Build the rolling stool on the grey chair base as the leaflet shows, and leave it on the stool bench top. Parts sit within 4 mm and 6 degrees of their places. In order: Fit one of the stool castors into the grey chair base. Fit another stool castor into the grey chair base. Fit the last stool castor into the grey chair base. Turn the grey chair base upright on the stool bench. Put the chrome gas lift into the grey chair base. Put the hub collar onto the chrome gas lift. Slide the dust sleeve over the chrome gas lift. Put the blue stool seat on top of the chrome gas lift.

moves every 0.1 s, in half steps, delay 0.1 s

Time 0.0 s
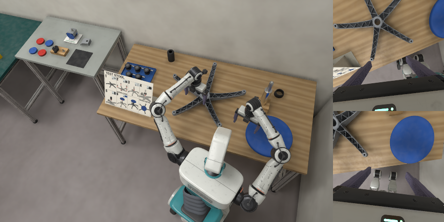C560 R584873429500600499581500441128e617839370 L509864480500600500581500441128e453818435

hold
E510497
E534489
E567477
E598467
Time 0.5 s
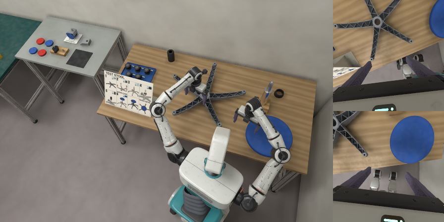C560 R584873429500600499581500441128e617839370 L509864480500600500581500441128e453818435

E616461
E617461
E601466
E569477
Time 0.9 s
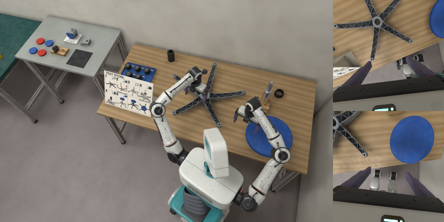C560 R584873429500600499581500441128e617839370 L509864480500600500581500441128e453818435

hold
hold
hold
hold
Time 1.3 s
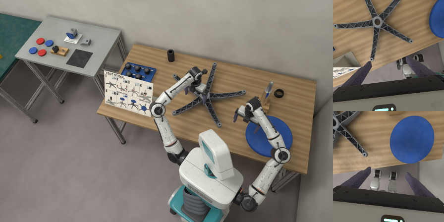C560 R584873429500600499581500441128e617839370 L509864480500600500581500441128e453818435

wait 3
E491505
E468518
E435537
E403555
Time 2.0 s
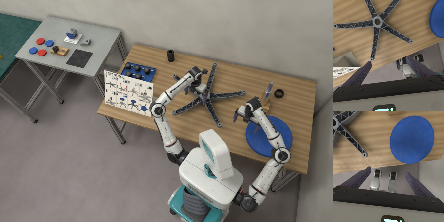C560 R584873429500600499581500441128e617839370 L509864480500600500581500441128e453818435

E377569
E364577
E365577
E380568
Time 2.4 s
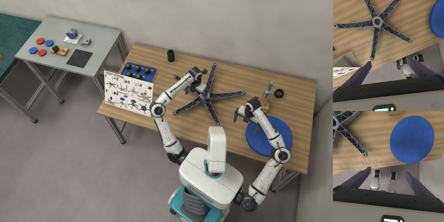C560 R584873429500600499581500441128e617839370 L509864480500600500581500441128e453818435

E407552
E443532
hold
hold
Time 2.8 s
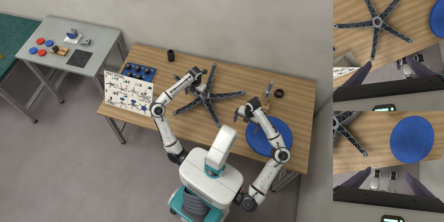C560 R584873429500600499581500441128e617839370 L509864480500600500581500441128e453818435

hold
hold
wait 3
R500494500 L500494500
R500484500e500484500 L500484500e500484500
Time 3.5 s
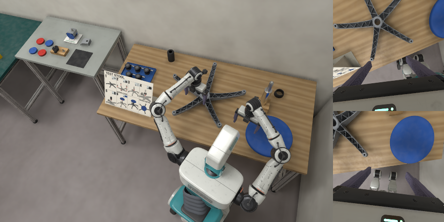C560 R584873429500600499581500441128e617839370 L509864480500600500581500441128e453818435

R500470500e502468499 L500470500e498468501
R500460500e500460500 L500460500e500458500
R500452500e496456501 L500452500e503458498
R500452500e496456501 L500452500e504458499
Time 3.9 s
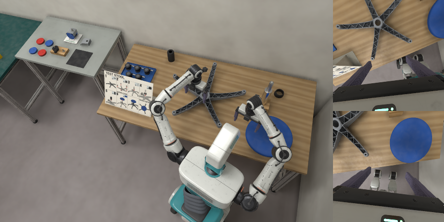C560 R584867429500600499581500441128e617833370 L509858480500600500581500441128e453812435

R500458500e500460500 L500458500e500460500
R500458500e500460500 L500458500e500460500
R500460500e500460500 L500462500e500460500
R500462500e500460500 L500462500e500460500
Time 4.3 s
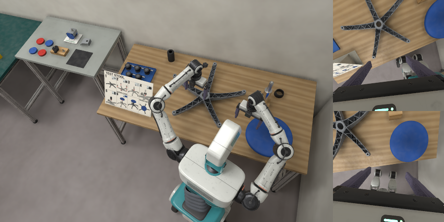C560 R584857429500600499581500441128e616824371 L509848480500600500581500441128e453803435

R500462500e500460500 L500460500e500460500
R500460500e500460500 L500460500e500460500
R500460500e500460500 L500462500e500460500
R500462500e502462499 L500462500e498462501
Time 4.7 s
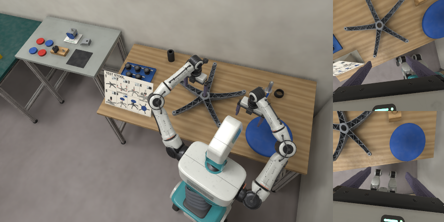C560 R584848429500600499581500441128e616815371 L509839480500600500581500441128e453794435

R500462500e502462499 L500462500e498462501
R500462500e500460500 L500462500e500460500
R500462500e500460500 L500462500e500460500
R500464500e503462500 L500464500e497462500
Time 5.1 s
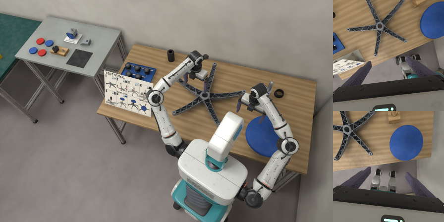C560 R584838429500600499581500441128e616804370 L509829480500600500581500441128e453783435

R500472500e507468500 L500472500e494464502
R500486500 L500484500
L500496500
R501500502
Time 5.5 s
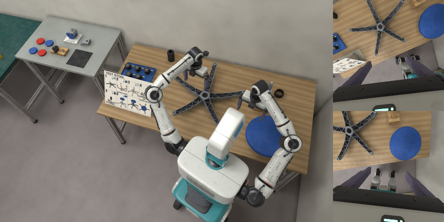C560 R584833429500600499581500441128e617800370 L509824479500600500581500441128e453779435

hold
hold
hold
E506497
E526490
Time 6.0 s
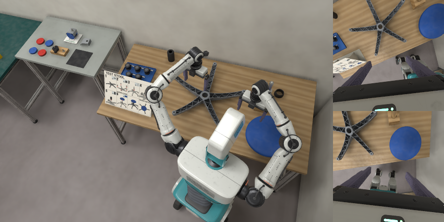C560 R584833429500600499581500441128e617800371 L509824480500600500581500441128e453779435

E555480
E587468
E615458
E636450
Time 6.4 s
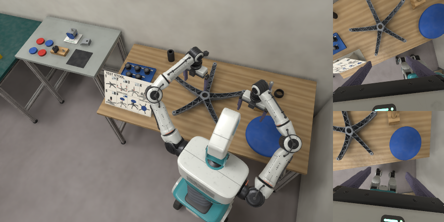C560 R584833429500600499581500441128e617800371 L509824480500600500581500441128e453779435

E649445
E651444
E644447
E627453
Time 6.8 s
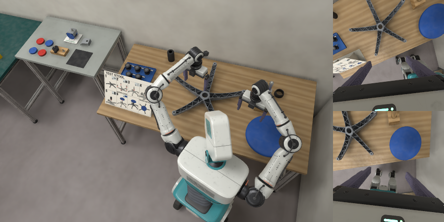C560 R584833429500600499581500441128e617800371 L509824480500600500581500441128e453779435

E601463
E568475
hold
hold
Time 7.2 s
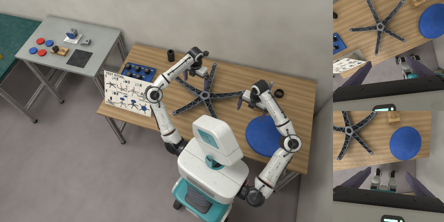C560 R584833429500600499581500441128e617800371 L509824480500600500581500441128e453779435

hold
hold
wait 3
B500500501
B500500505
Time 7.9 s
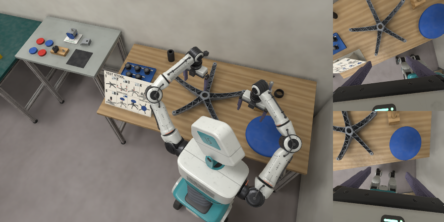C560 R584833429500600499581500441128e617800371 L509824480500600500581500441128e453779435

B500500511
B500500517
B500500522
B500500528
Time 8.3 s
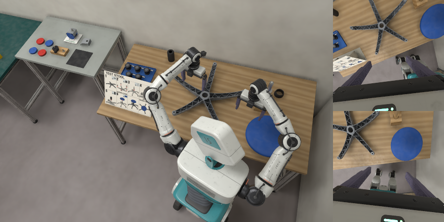C560 R581833431500600499583500444128e616800374 L505824479500600500583500444128e450779433

L497500500 B500500534
R497500500 B500500539
B500500544
B500500549
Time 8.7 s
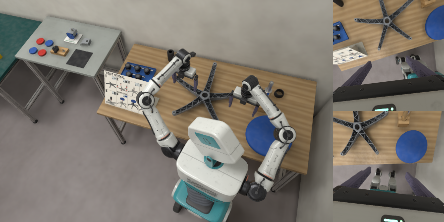C560 R572833437500600499588500453128e612800383 L490824477500600500588500452128e441779426

B500500554
B500500558
B500500562
B500500566
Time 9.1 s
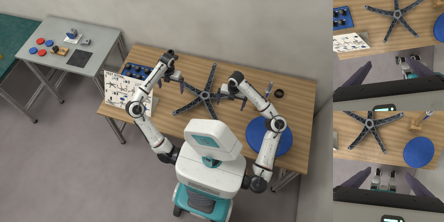C560 R555833444500600499595500468128e604800398 L468824471500600500595500468128e428779412

R498500501 B500500570
B500500573
L497500499 B500500575
B500500578
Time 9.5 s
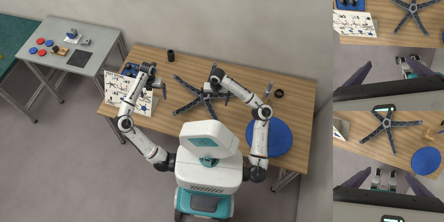C560 R532833450500600499599500489128e589800415 L442824457500600500599500489128e415779391

B500500580
B500500581
B500500582
B500500583
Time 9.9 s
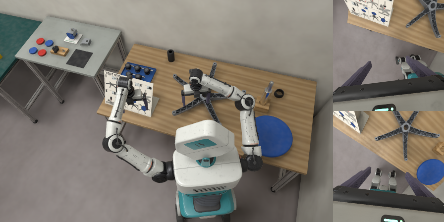C560 R505833450501600499599499513128e569800431 L416824435500600500599500513128e406779364

B500500584
B500500584
B500500583
B500500581
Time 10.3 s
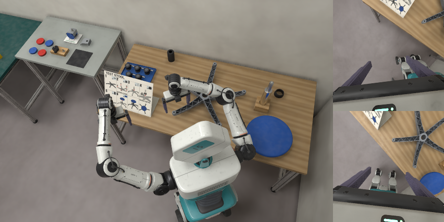C560 R478833443501600499592499538128e544800441 L395824405500600500592500538128e404779334

B500500580
B500500579
B500500577
B500500574
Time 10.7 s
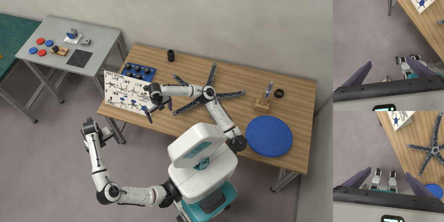C560 R451833428501600500578499563128e513800444 L382824369500600500578500562128e411779300

B500500571
B500500568
B500500564
B500500560
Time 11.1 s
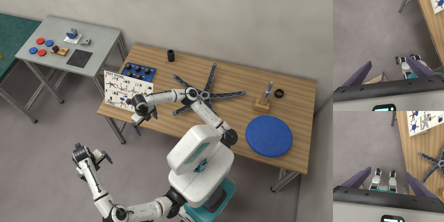C560 R436833414501600500565499576128e496800442 L380824342500600500565500576128e420779283

L502500501 B500500556
R501500501 B500500551
B500500546
B500500541
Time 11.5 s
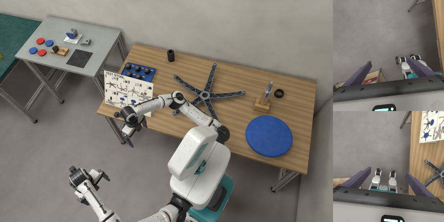C560 R425833398501600500550499586128e479800437 L382824318500600500550500586128e431779267

L498500501 B500500536
B500500531
L500500503 B500500525
B500500519
